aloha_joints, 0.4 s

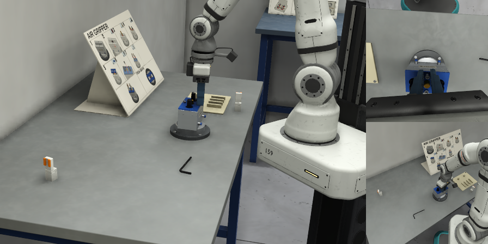R joints 59 8 138 0 34 -18, 230 -287 109, 0 0 -100, 66 75 0, 14. Torso joints 506. Base. Camera 1235 954 681, -56 -74 -37, -80 59 4
[1.037, 0.142, 2.403, 0.000, 0.596, -0.319, 0.13, 0.506, 0.000, 0.000, 0.000]

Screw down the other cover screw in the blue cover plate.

[1.044, 0.150, 2.389, 0.000, 0.603, -1.217, 0.07, 0.506, 0.000, 0.000, 0.000]
